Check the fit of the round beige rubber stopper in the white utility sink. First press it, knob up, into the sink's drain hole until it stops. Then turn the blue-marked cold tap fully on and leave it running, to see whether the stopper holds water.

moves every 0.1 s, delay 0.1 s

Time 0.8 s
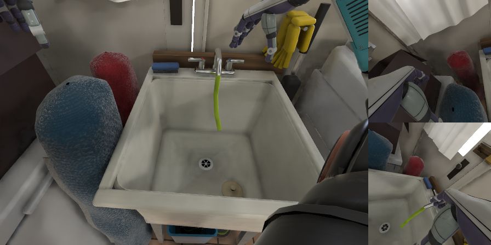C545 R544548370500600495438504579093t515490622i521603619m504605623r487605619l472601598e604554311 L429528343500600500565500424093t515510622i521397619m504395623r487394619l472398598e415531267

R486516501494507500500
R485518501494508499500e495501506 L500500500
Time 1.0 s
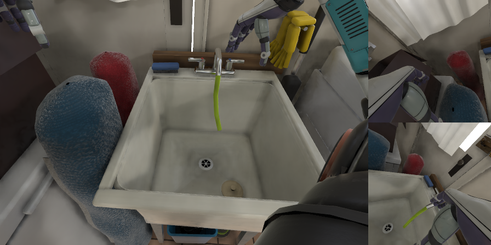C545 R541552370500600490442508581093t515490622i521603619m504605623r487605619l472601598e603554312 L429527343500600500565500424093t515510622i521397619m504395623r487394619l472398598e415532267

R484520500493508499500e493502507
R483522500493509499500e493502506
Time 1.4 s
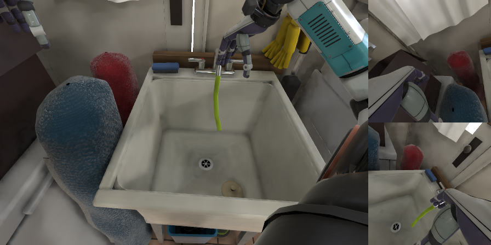C545 R533563369500598479456519588093t515490622i521603619m504605623r487605619l472601598e600554316 L429528343500600500565500424093t515510622i521397619m504395623r487394619l472398598e415532267

R481528497494512498500e493502507
R482529496494513497500e493501507
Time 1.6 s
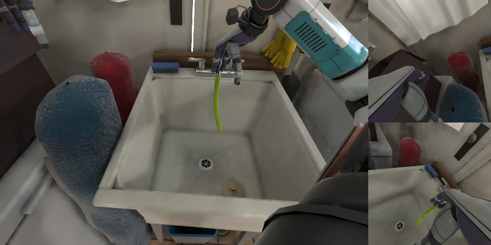C545 R529569369500596474465525590093t515490622i521603619m504605623r487605619l472601598e598554318 L429528343500600500565500424093t515510622i521397619m504395623r487394619l472398598e415531267

R484530495495513496500
R485532494495514496500e493501507
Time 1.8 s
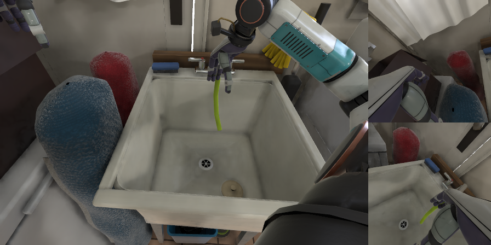C545 R526574368500595470473529592093t515490622i521603619m504605623r487605619l472601598e598554319 L429527343500600500565500424093t515510622i521397619m504395623r487394619l472398598e415531267

R486533493496515496500
R487533492498515496500e493501506
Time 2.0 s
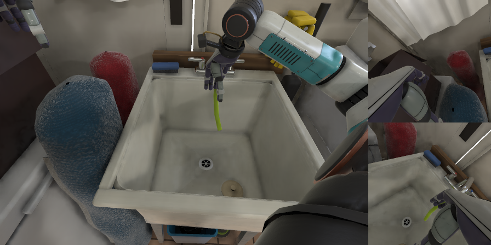C545 R522583366500594466488534593093t515490622i521603619m504605623r487605619l472601598e595554321 L429527343500600500565500424093t515510622i521397619m504395623r487394619l472398598e415531267

R490533491499515495500e494498506
R493533491499515495500e494498505
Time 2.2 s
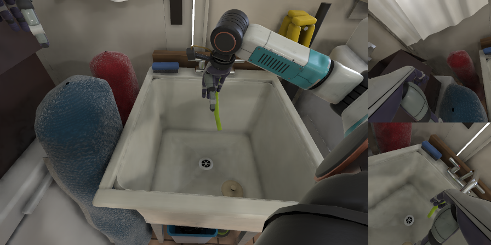C545 R520589364499594465497535594093t515490622i521603619m504605623r487605619l472601598e594554322 L429527343500600500565500424093t515510622i521397619m504395623r487394619l472398598e415531267

R496533491500515495500e495498505
R498533490502514495500e496497505
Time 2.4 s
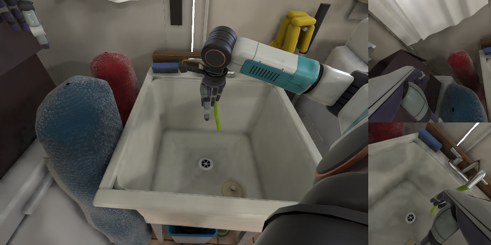C545 R519597362499594465509535593093t515490622i521603619m504605623r487605619l472601598e593554323 L429528343500600500565500424093t515510622i521397619m504395623r487394619l472398598e415532267

R500532489503514495500e496497505
R503530489503514495500e496497505
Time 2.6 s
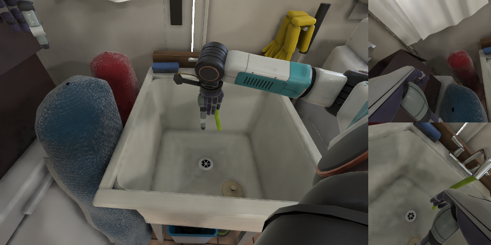C545 R518604360499594467521533592093t515490622i521603619m504605623r487605619l472601598e592553324 L429528343500600500565500424093t515510622i521397619m504395623r487394619l472398598e415532267

R506529489504513495500e497497504
R508528489505513496500e498496503
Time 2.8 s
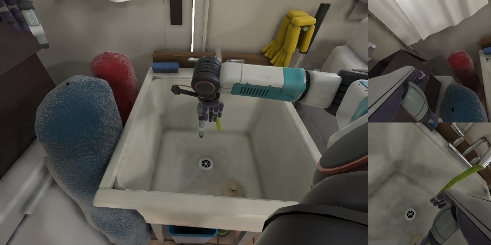C545 R519611358500595469532530590093t515490622i521603619m504605623r487605619l472601598e591553325 L429528343500600500565500424093t515510622i521397619m504395623r487394619l472398598e415531267

R510526489505512496500e498496503
R512524490505511496500e498497503
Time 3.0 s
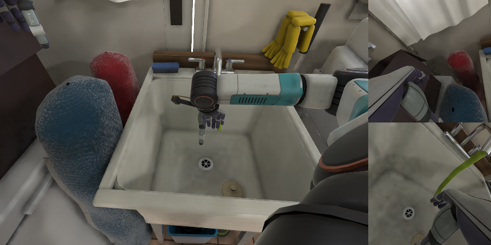C545 R521618355500596473542525587093t515490622i521603619m504605623r487605619l472601598e590552326 L429528343500600500565500424093t515510622i521397619m504395623r487394619l472398598e415532267

R513522491506511497500e498497503
R514520491506510497500e499497502
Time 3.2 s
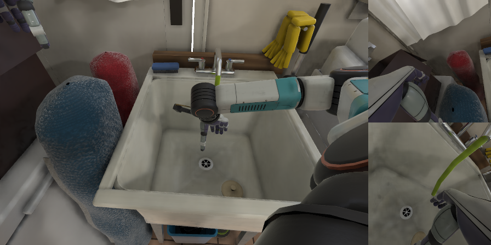C545 R525624353500598478551519584093t515490622i521603619m504605623r487605619l472601598e590551327 L429528343500600500565500424093t515510622i521397619m504395623r487394619l472398598e415531267

R514517491505509497500e499497502
R514515491505508498500e499497502
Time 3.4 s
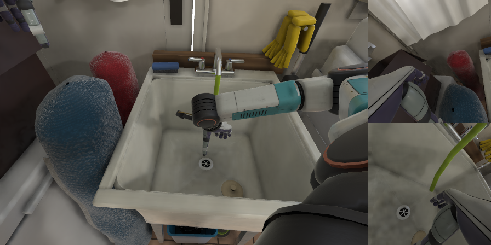C545 R527627352501598481556515581093t515490622i521603619m504605623r487605619l472601598e589551327 L429527343500600500565500424093t515510622i521397619m504395623r487394619l472398598e415532267

R514514492505507498500e500497501
R514512493505506498500
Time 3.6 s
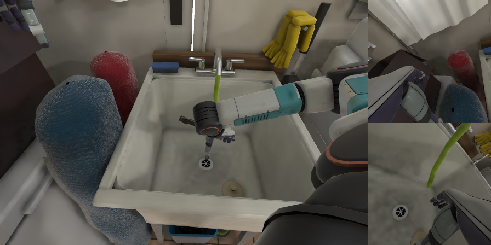C545 R531631349502599486562510578093t515490622i521603619m504605623r487605619l472601598e589549328 L429527343500600500565500424093t515510622i521397619m504395623r487394619l472398598e415531267

R513510493505506498500e499498501
R511509493504505499500
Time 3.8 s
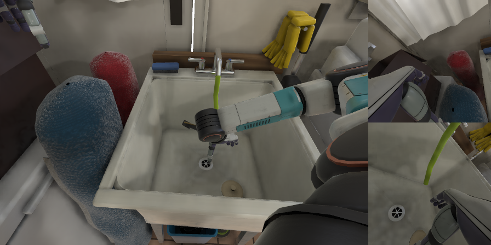C545 R534634348502599488565507576093t515490622i521603619m504605623r487605619l472601598e589550328 L429528343500600500565500424093t515510622i521397619m504395623r487394619l472398598e415532267

R509507496503504499500e500497501
R509506495503503499500
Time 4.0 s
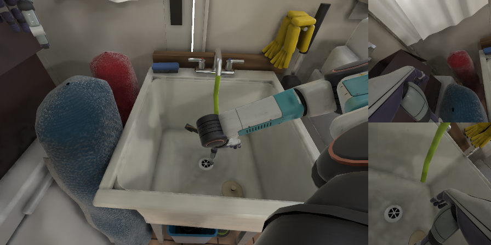C545 R536636347503600491568505573093t515490622i521603619m504605623r487605619l472601598e589549328 L429528343500600500565500424093t515510622i521397619m504395623r487394619l472398598e415532267

R506503497503502500500
R505503497501502500500
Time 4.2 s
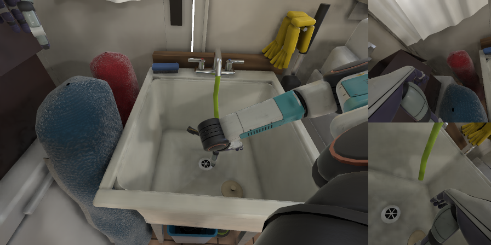C545 R538637347503600494569502572093t515490622i521603619m504605623r487605619l472601598e589549328 L428528343500600500565500424093t515510622i521397619m504395623r487394619l472398598e415532267

hold
R501500499
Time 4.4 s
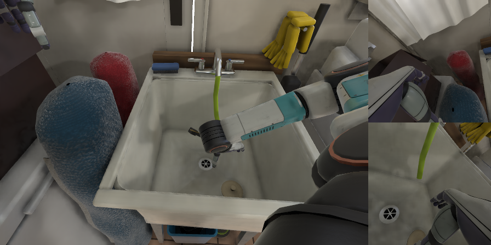C545 R539638346503600494570502571093t515490622i521603619m504605623r487605619l472601598e589549328 L428528343500600500565500424093t515510622i521397619m504395623r487394619l472398598e415532267

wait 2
R504513493499501499500t500501500i500499500m500499500r500499500l500499500e496505502
R508527485499502498500t500505500i500496501m500495500r500495500l500497502
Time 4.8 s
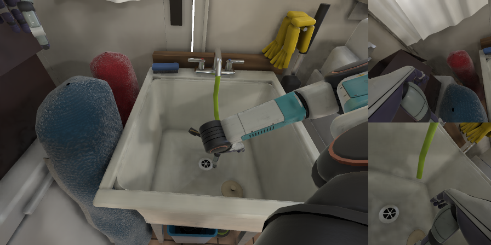C545 R539638346503600494571502571093t515490622i521603619m504605623r487605619l472601598e589550328 L428528343500600500565500424093t515510622i521397619m504395623r487394619l472398598e415532267

R513533479499502499500t500508500i500493502m500492500r500492500l500495503
R518534475498503499500t500510500i500491503m500490500r500490500l500493504
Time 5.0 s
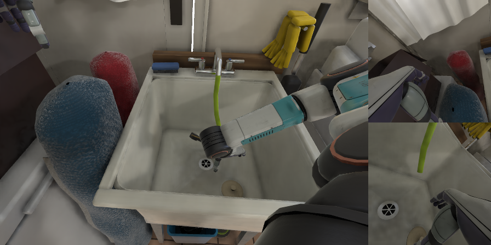C545 R541645342504600493572502570093t515493622i521601620m504602623r488602620l472600599e588553327 L429528343500600500565500424093t515510622i521397619m504395623r487394619l472398598e415531267

R518533476499503499500t500511500m500489500r500490500l501493503 L501499499
R516530479499502499500t500511500i500494501m500489500r500490500l501493503
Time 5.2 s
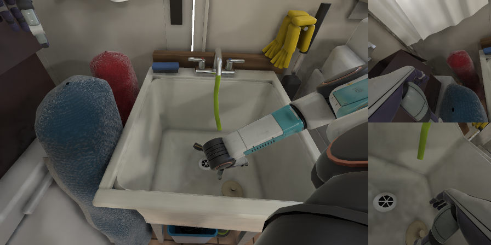C545 R544651337505600492573502568084t515498622i521597621m504597623r488597620l472596601e588554327 L429527343500600500565500424093t515510622i521397619m504395623r487394619l472398598e415531267

R512526484499502500500t500511500i500493501m500489500r500489500l500492503
R508521490t500509500i500491501m500489500r500489500l500493503
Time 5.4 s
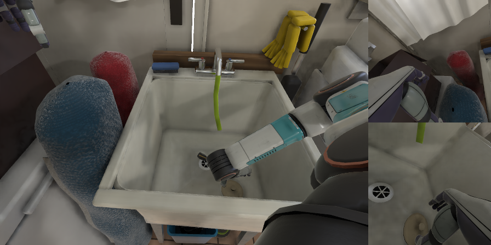C545 R549659332505599491574502567069t515506622i521591622m504588623r488589620l472591604e588559325 L429527343500600500565500424093t515510622i521397619m504395623r487394619l472398598e415531267

R503512495t500507500i500490501m500489500r500489500l500492502
Rt500505500i500490500m500495500r500496500l500491502
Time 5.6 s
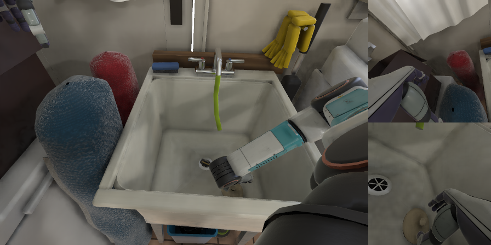C545 R550663330505599490575503566059t515511622i521587623m504583623r488584620l472587605e587560324 L429527343500600500565500424093t515510622i521397619m504395623r487394619l472398598e415531267

R500500500t500505500i500496500m500496500r500496500l500497501
Rt500505500i500497500m500498500
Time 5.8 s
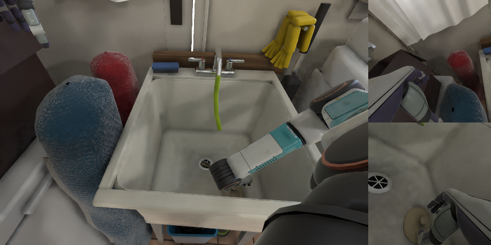C545 R550664330505599491575503566050t515515622i521581623m504578623r488578620l472581606e587561324 L429527343500600500565500424093t515510622i521397619m504395623r487394619l472398598e415531267

Rt500499500i500496500m500498500l500498500
Rt500500499i500496500
